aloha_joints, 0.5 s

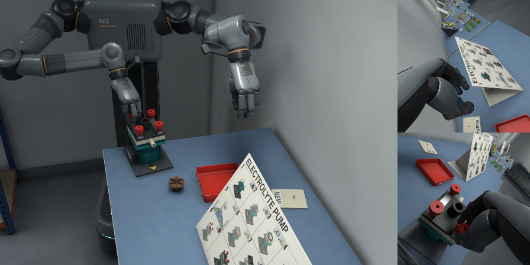R joints 62 45 -75 139 34 -82 77, 403 56 178, -1 1 -100, 87 49 0, 18, tips 17 29 123, 25 62 125, 6 65 124, -14 42 56. L joints 57 74 -33 94 62 -86 47, 655 397 366, -1 0 -100, -94 -34 1, 24, tips 17 -26 124, 25 -67 124, 6 -67 124, -13 -41 66. Torso joints 682. Base. Camera 1760 264 1066, -82 1 -58, 0 100 2
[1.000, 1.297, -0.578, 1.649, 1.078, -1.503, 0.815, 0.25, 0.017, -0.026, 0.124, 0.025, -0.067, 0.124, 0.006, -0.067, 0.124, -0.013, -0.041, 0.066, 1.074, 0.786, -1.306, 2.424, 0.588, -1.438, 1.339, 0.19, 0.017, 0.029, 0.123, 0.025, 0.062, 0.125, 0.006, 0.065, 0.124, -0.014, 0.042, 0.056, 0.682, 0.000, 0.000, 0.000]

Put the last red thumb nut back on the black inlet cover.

[1.001, 1.297, -0.579, 1.650, 1.077, -1.504, 0.816, 0.25, 0.017, -0.026, 0.124, 0.026, -0.067, 0.124, 0.006, -0.067, 0.124, -0.013, -0.041, 0.066, 1.073, 0.801, -1.303, 2.431, 0.599, -1.417, 1.305, 0.21, 0.017, 0.028, 0.123, 0.025, 0.063, 0.125, 0.006, 0.066, 0.124, -0.013, 0.042, 0.056, 0.682, 0.000, 0.000, 0.000]
